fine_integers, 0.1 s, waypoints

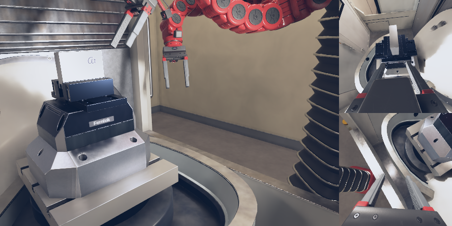R 618 195 284, -8 42 -91, 99 15 -2, 60. L 758 407 433, 42 42 -80, 71 -71 0, 60. Camera 608 1045 432, 5 -96 -29, -100 -4 -3
61805,19518,28351,-18065,-21025,-3792,5965,75846,40687,43306,-25614,-10601,-8524,5980

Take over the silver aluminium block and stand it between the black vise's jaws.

61869,19565,28363,-18093,-20944,-3838,5965,75430,40167,43469,-25702,-10659,-8263,5980
